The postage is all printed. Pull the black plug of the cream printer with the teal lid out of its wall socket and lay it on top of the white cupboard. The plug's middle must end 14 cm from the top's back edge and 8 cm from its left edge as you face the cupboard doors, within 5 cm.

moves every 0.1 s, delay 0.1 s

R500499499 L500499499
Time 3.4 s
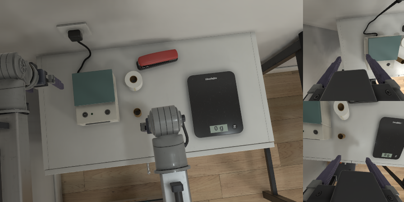C582 R506723261500600500599500512080e509660236 L420723290500600500599500512080e423660265

L504499504505500501500
L510497511512500502500
L516495516518500502500
L517492518520500503500
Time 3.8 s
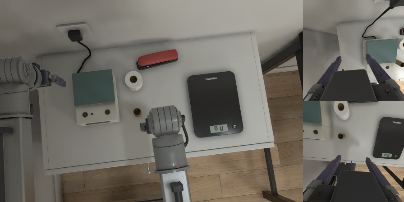C582 R506723261500600500599500512080e509660236 L424722294498599513599500512080e427660260

L517489518520500503500
L517486518520501503500
L516483518520501502500
L517480518520500502500
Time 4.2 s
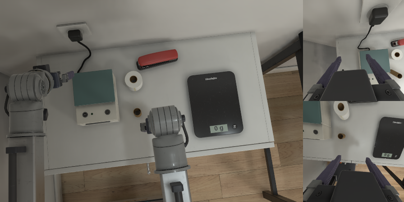C582 R506723261500600500599500512080e509660236 L431718301495592539599500511080e435660252

L517478518520500502500
L517475518521500503500
L517472518521501503500
L517470517521500503500
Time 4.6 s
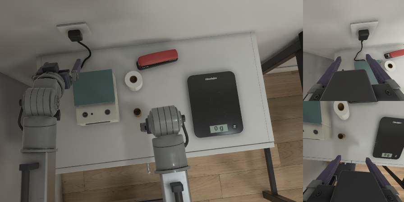C582 R506723261500600500599500512080e509660236 L437709309493578563599500511080e442660244

L517468517520500502500
L517466517520500502500
L512472512516501502500
L507484506
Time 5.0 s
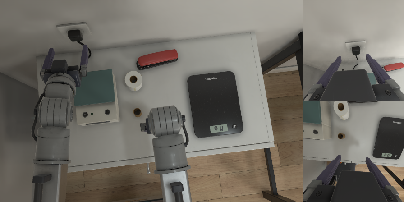C582 R506723261500600500599500512080e509660236 L444697315491559580599500511080e448660240

hold
hold
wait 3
L499499499
hold
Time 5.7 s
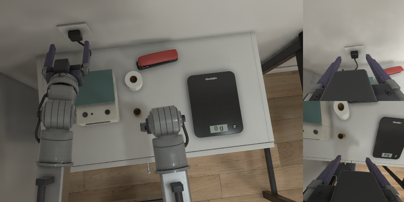C582 R506723261500600500599500512080e509660236 L444696315491557581599500511080e448660239

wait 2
R500500500 L500499499
R500505500e500506500 L500504499e500506499
R500513500e500514500 L500513499e500514499
R500522499e500521500 L500522499e500521501
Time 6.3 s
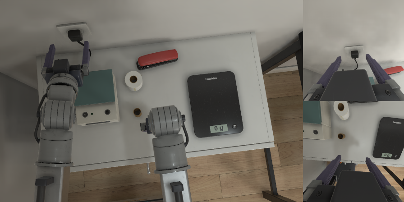C582 R506724261500600500599500512080e509662236 L444697315491557581599500511080e448662239

R500527499e500524500 L500527500e500524502
R500529499e500525500 L500528500e500525502
R500527500e500524500 L500526499e500524501
R500522500e500523500 L499520499e500523498
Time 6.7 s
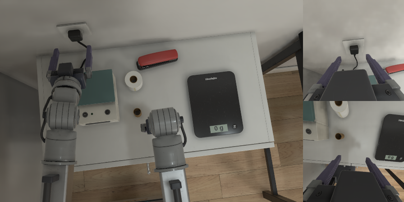C582 R506734261500600500599500512080e509672236 L444708315491558581599500511080e448672240

R500513500e500514500 L499510499e500514498
hold
hold
hold
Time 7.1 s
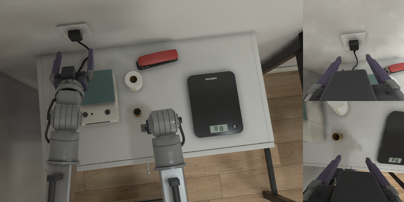C582 R506739261500600500599500512080e509676237 L444712315491557582599500511080e448676239

R500499499
hold
L501499504500500500472
L501497514501500500500
L501496523
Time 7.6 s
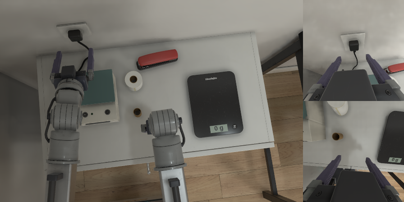C582 R506739261500600500599500512080e509676236 L444712317491557582599500511080e448676241

L500497528502500500500
L499497526
L498498519
L499498511
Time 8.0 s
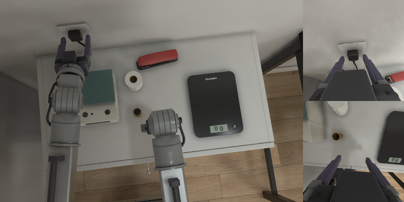C582 R506739261500600500599500512080e509676236 L444711327491556582599500511052e448676251

hold
hold
L500499499500499500460
L500499499500499500460
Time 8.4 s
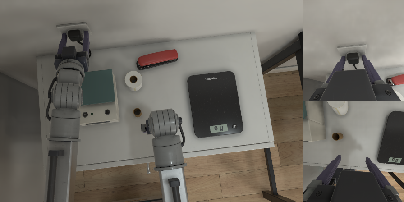C582 R506739261500600500599500512080e509676236 L444711328491556583599500511052e448676252

L500499499500500500460
hold
hold
L500499500500500500460
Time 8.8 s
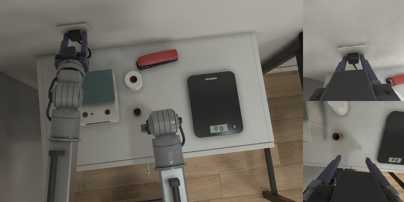C582 R506739261500600500599500512080e509676236 L444711328491556582599500511036e448676252

L501499500500500500490
L501499500500500500490
L501499500500500500490
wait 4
L501499494
L502499488
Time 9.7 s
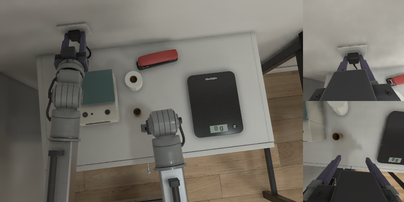C582 R506739261500600500599500512080e509676236 L444711328491556583599500511035e448676251

L503499480
L502501472498500500500
L493512471492500499500
L481525478485500498500
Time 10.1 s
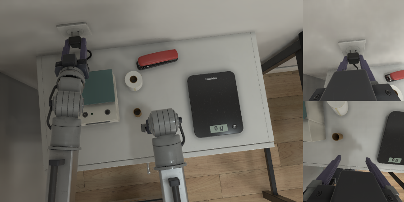C582 R506739261500600500599500512080e509676236 L443713320491558581599500511035e448676245

L473532485481500497500
L472533485479500497500
L473530484479500497500
L475527483479500498500
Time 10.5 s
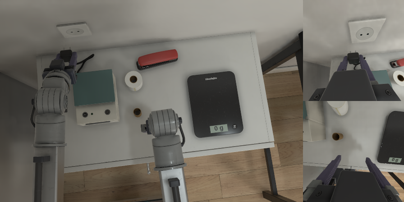C582 R506739261500600500599500512080e509676236 L433725315493578562599499511035e438676250

L477524482479500498500
L480521481480500498500
L483519479480500497500
L485516476479500497500
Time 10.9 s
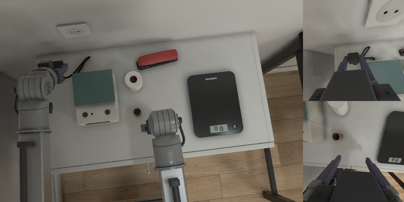C582 R506739261500600500599500512080e509676236 L425734307496592539599500511035e429676258

L488513474479500498500
L493510472480500498500
L497506469479500498500
L500503468480500498500
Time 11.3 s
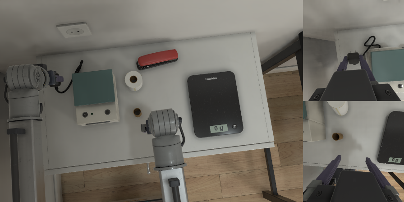C582 R506739261500600500599500512080e509676236 L421738297499599512599500511035e424676264

L501501478487500499500
hold
hold
hold
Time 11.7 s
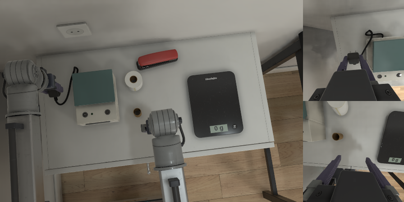C582 R506739261500600500599500512080e509676236 L421739291500600501599500511035e424676266

hold
R500504499e500505500 L500504499e499505501
R500512499e500513500 L500512499e499513501
R500521500e500521500 L500521499e499521501
R500527500e500524500 L500527500e499524502
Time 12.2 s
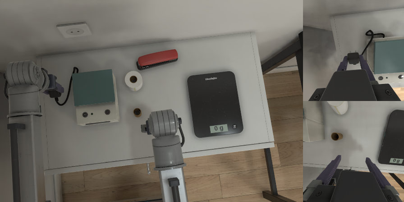C582 R506743261500600500599500512080e509680236 L421743291500600501599500511035e424680266

R500529500e500525500 L500529499e500525502
R500528499e500524499 L501528499e500524501
R500525499e500524500 L501525499e500524501
R500518499e500519500 L500517500e499519502
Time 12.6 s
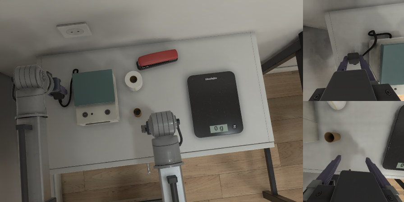C582 R506753261500600500599500512080e509690236 L421753291500600501599500511035e424690266

L501508500
L501500500500500499500
hold
R500499500
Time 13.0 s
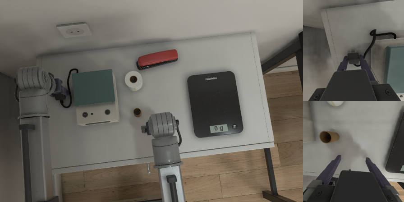C582 R506755261500600500599500512080e509693236 L421755291501600500599500511035e423693267

L501499499
L500499500500500500500
L500499500
hold
hold
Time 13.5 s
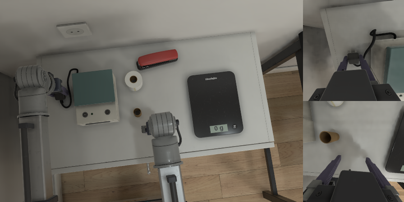C582 R506755261500600500599500512080e509693236 L421755291501600499599499511035e423693267

L500499500501500500522
hold
hold
hold
hold
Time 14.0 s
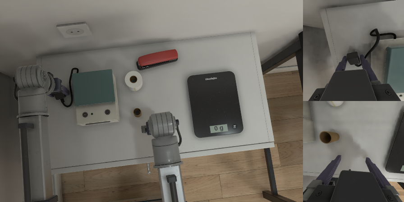C582 R506755261500600500599500512080e509693236 L421756292501600500599499511051e423693267

hold
hold
hold
hold
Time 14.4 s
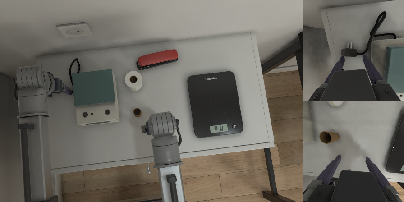C582 R506755261500600500599500512080e509693236 L421755292501600500599499511057e423693267

hold
L501499500
L501499500501500501500
hold
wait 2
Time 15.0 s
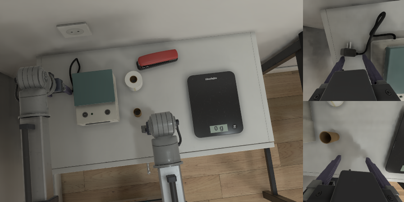C582 R506755261500600500599500512080e509693236 L421755292500600501599500511057e424693266

L500499499
hold
R500497499 L500497499
R500492499e500493500 L500492499e500493501
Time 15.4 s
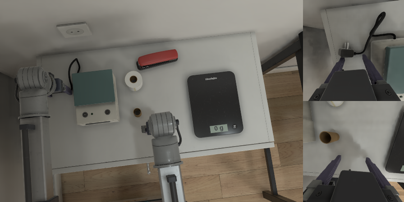C582 R506755261500600500599500512080e509693236 L421755292500600501599500511057e424693266

R500483499e500485500 L500483499e500485501
R500475500e500478500 L500475499e500478501
R500469500e500475500 L500469500e500475501
R500467500e500475500 L500467500e500475501
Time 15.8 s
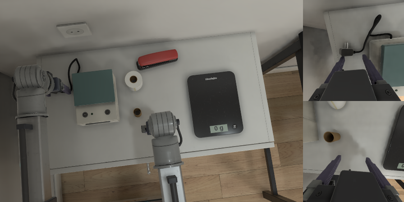C582 R506749261500600500599500512080e509685236 L421749291500600501599500511057e424685266

R500468499e500475499 L500468500e500475501
R500468499e500476499 L500468499e500476501
R500468499e500476500 L500468499e500476501
R500472499e500476500 L500472499e500476501
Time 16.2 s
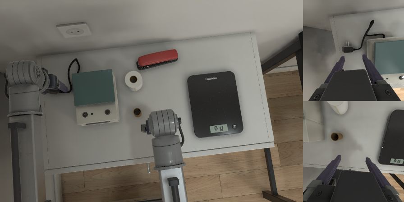C582 R506739261500600500599500512080e509675236 L421739292500600501599500511057e424675266

R500480499e500481500 L500480499e500481501
hold
hold
R500500500 L500500500
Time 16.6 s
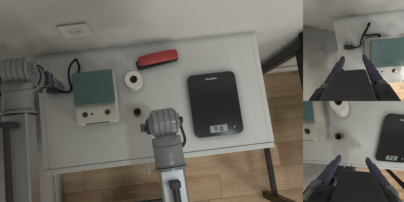C582 R506733261500600500599500512080e509670236 L421733291500600501599500511057e424670266

hold
hold
hold
hold
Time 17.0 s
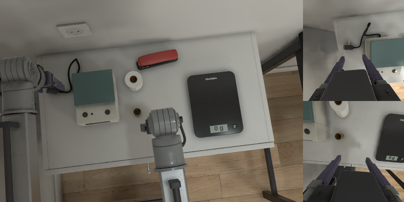C582 R506733261500600500599500512080e509670236 L421733292500600501599500511057e424670266

hold
hold
hold
hold
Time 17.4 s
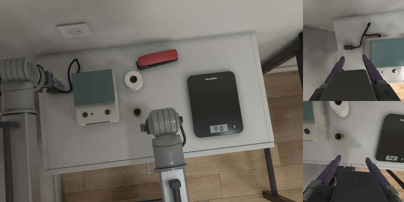C582 R506733261500600500599500512080e509670236 L421733292500600501599500511057e424670266

done
